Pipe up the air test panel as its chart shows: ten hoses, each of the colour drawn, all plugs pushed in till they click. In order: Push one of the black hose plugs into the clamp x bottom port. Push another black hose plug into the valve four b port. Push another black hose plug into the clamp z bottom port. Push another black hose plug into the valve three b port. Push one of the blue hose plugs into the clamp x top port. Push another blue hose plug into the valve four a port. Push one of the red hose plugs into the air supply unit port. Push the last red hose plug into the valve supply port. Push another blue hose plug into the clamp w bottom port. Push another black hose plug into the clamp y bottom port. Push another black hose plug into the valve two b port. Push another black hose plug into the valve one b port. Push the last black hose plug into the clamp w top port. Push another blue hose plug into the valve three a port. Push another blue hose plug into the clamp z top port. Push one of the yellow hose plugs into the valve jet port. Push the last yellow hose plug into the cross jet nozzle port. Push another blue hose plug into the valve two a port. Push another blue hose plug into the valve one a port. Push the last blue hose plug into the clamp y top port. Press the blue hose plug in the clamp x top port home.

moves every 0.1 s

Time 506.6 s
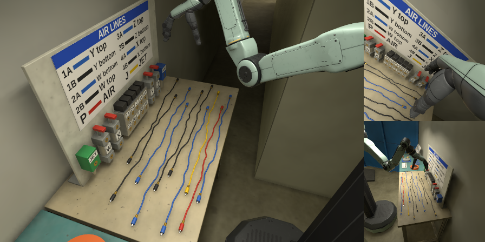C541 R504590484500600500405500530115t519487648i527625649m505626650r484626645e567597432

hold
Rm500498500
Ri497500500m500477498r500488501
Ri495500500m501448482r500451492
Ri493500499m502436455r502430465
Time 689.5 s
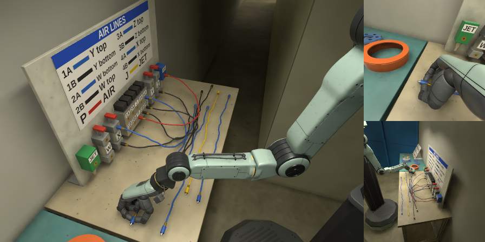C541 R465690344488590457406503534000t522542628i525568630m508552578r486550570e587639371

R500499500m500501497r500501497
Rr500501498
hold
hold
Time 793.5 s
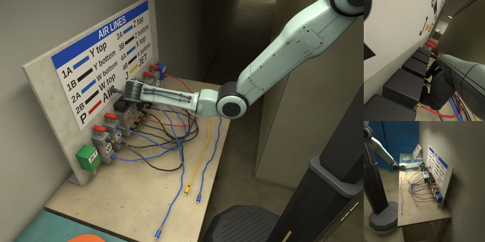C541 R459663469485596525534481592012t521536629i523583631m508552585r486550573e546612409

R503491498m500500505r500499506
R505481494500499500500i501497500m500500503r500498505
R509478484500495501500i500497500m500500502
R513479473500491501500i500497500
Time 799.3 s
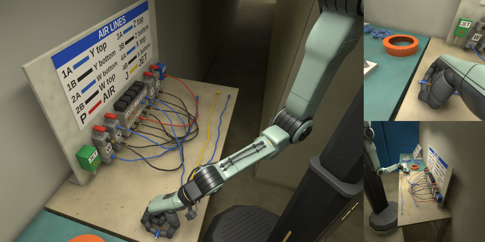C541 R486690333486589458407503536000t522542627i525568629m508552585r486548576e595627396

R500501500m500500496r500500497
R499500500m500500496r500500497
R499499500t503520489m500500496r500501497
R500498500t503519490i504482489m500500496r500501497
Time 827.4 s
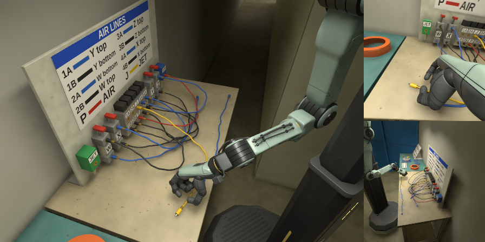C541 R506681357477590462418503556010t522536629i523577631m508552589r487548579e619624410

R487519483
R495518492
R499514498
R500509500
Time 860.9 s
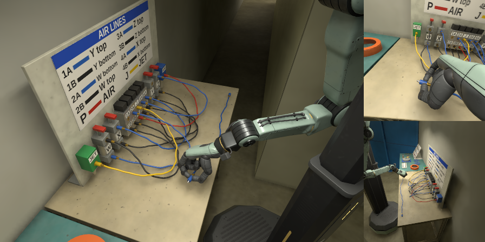C541 R512674377476590464417501556000t523542628i524568630m508554576r486551567e635620408

R481486527503518500500t503518490i504483490
R481487526503518500500t503520488i504481488
R482487525503518500500
R482486526503518500500t503522488i504480488
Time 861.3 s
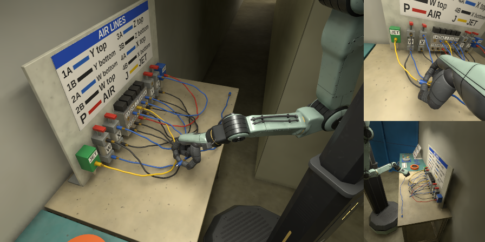C541 R503668389468591475436498576000t523543628i525568630m508554576r486551567e627622405

R482485527504518500500
R481485527504518500500
R481485527503518499500
R480484527503518499500
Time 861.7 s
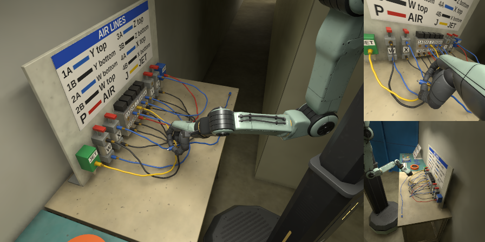C541 R495661402463592488459495591000t523543628i525568630m508554576r486551567e615625401

R480484526503517499500
R480486526503518499500
R481487527503518499500
R480486527503518498500
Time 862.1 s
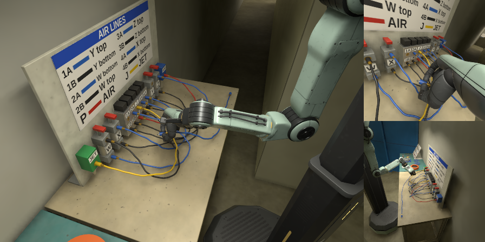C541 R487656412462593500481493598000t523543628i525568630m508554576r486551567e598627398

R479484526503518498500
R480485526503518498500
R480489527503517498500
R477496529502517498500
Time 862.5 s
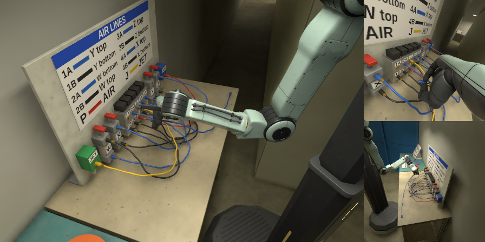C541 R477649426467593514511489599000t523543628i525568630m508554576r486551567e579625396

R474505528502517498500
R475521524502513498500
R478534518501508499500
R484534511
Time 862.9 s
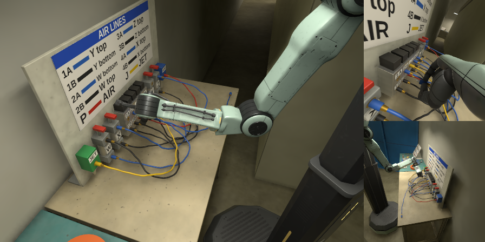C541 R466658438473594522530486594000t523543629i525568630m508554576r486551567e562620397

R490525505
R496513501
R499504500
hold
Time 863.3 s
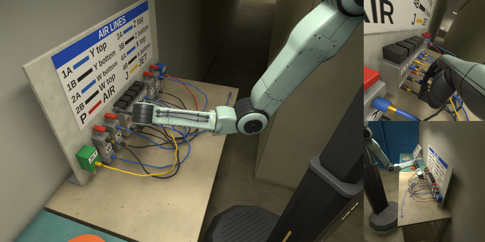C541 R463665439473594523530486594000t523543629i525568630m508554576r486551567e559619397

Rt502518491i503484491m500501499r500501499
Rt501513493i502487493m500501498r500501498
Rt501511495i502489495m500500499r500501499
hold
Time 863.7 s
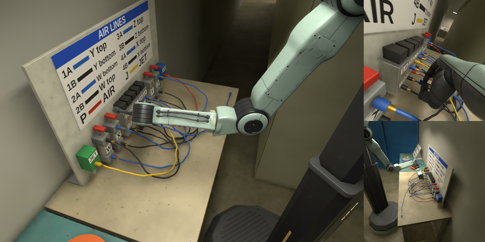C541 R463665439473594522530486594000t522543629i524568631m508555574r486553566e559619397

Rm500499501r500500501
hold
hold
R492497501500503499500
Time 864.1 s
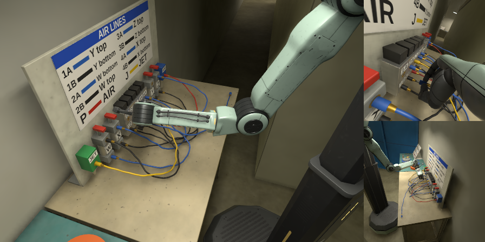C541 R463665439473594523531486594000t522542629i524568631m508554575r486553567e559619397

R483494502500505499500
R479494503500505499500t502513493i503488493m500500501r500499500
R480495503500504499500t501512494i502489494
R485496502t502513493i502488493
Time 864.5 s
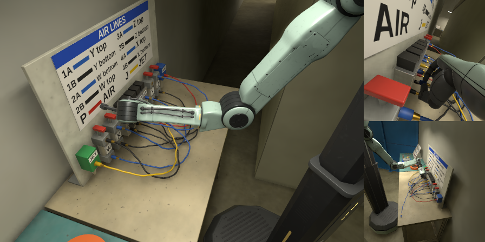C541 R454662440476594525537485592000t522543629i525568631m508554576r486552567e548613397

R491497502t501512494
R493499502i502489494
R493500503
Rt502514493i502486492
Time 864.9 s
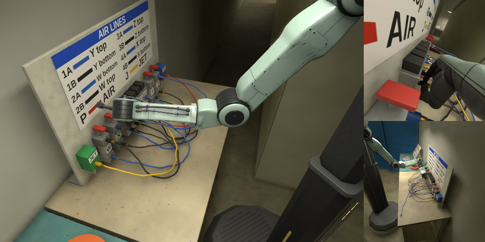C541 R451662441476594525537485592000t521543629i524568631m508554576r486552567e544611398

Rt503516492i503484491
Rt504518490i504482489
Rt504520489i504480487
Rt504522487i503478485
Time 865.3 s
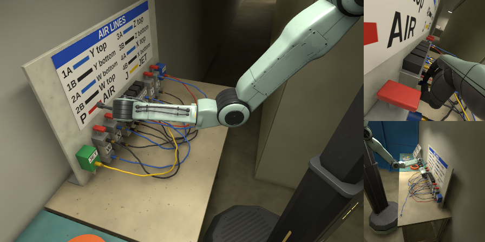C541 R451662441476594524537485592000t521543629i525568632m508554576r486552567e544611398

Rt505523486i505477484
R496500501499501500500
R494500502499504500500
R492499503500505499500
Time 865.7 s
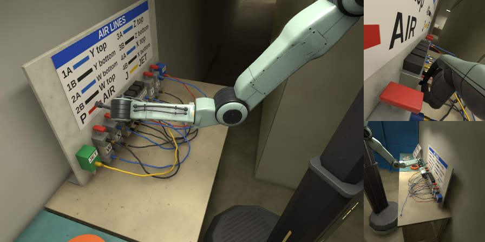C541 R451662441477594525540486591000t520543629i524568632m508554576r486552567e542610398

R489499503500505499500
R489499504500505500500
hold
hold
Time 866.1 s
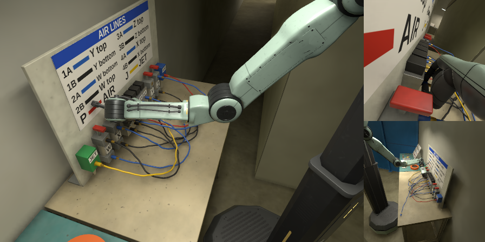C541 R450662441479594526545485588000t519543628i524569632m508554576r486552567e537606398

R496499502t505519490i504481488
R499499501t502507497i502492496
Rt500499500i500501500
R499499501
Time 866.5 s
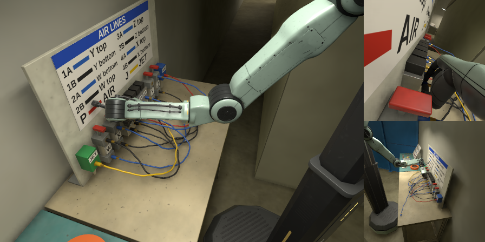C541 R450662442479594526545486588000t519543629i524569632m508554576r486552567e538607398

Rt500499500i499501500
Rt500499500i499501500
Rt500497500i499503500
Rt501493500i499507499m500499503r500499503
Rt502493500i499507499m500499508r500497507
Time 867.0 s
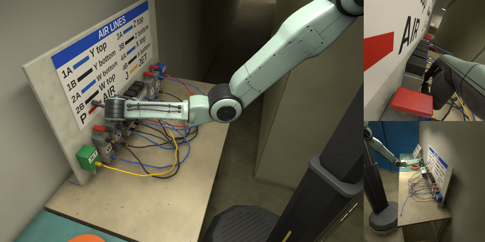C541 R449662442479594526545486588005t519539629i524573632m508554577r486551568e537607398

Rt502496500m500498509r500497508
R501497500t502499500i500501499m500499508r500498508
R503487499m500500506r500500506
R506478499
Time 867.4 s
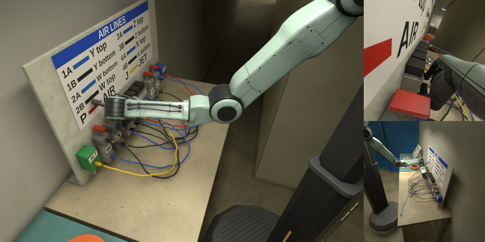C541 R450659441479594526545486588010t522535629i523577631m508552587r487548578e538607398

R508476497
R507480496r500500501
R503489498m500500501
R501497500
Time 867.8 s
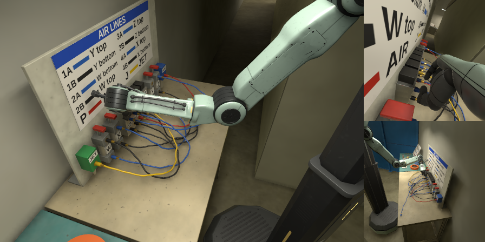C541 R453651440479594526545486588010t522535629i523577630m508552589r486549580e541609397

hold
hold
R500499500
R500493500e499493500
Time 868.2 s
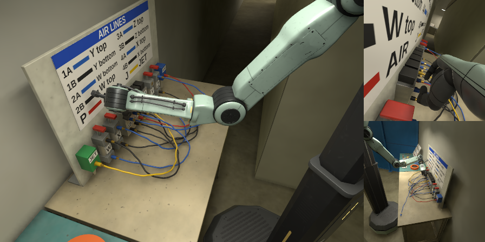C541 R453651440479594526545486588010t522535629i523577630m508552590r486549580e541609397

R500486500e500485500
R500483500e500481500
R501487500e500485500
R501493500
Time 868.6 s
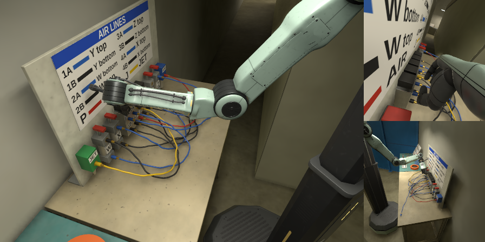C541 R453644440479594526545486588010t522535629i523577630m508552590r486549580e541602397

hold
hold
hold
hold
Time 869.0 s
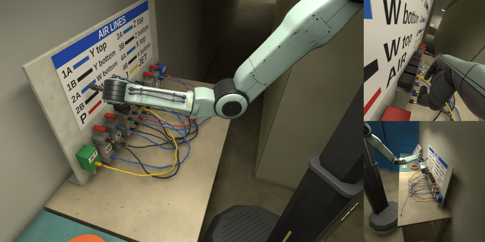C541 R453644440479594526545486588010t522535629i523577630m508552590r486548580e541602397

R509493497
R520486495
R533484495499501501500
R543485498499503501500
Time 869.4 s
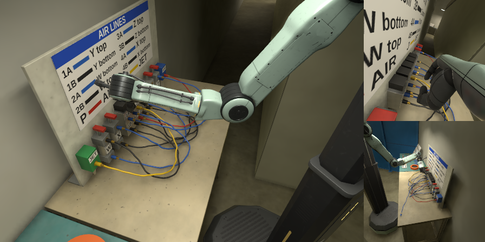C541 R461639439478594525545487588010t522535629i523577630m508552590r486548580e548607397

R550492505498505502500
R553500512497506502500
R553509515497507503500
R551515517497508503500
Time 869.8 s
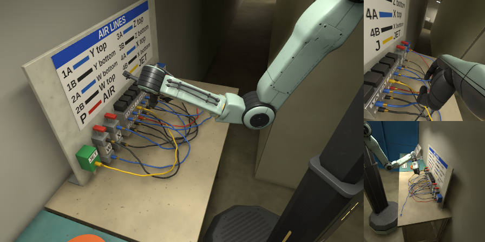C541 R483638443476594523553493585010t522535629i523577630m508552590r486548580e566615399

R548517519497508503500
R545518521497508504500
R545518521497508504500
R545517521498508504500
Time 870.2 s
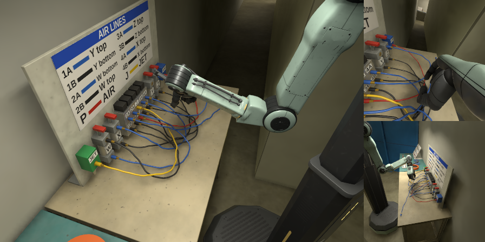C541 R504646452472594521562501578010t522535629i523577630m508552590r486548580e585619400

R545518522499509504500
R544519523499511504500
R540519522500515503500
R534518521500517502500
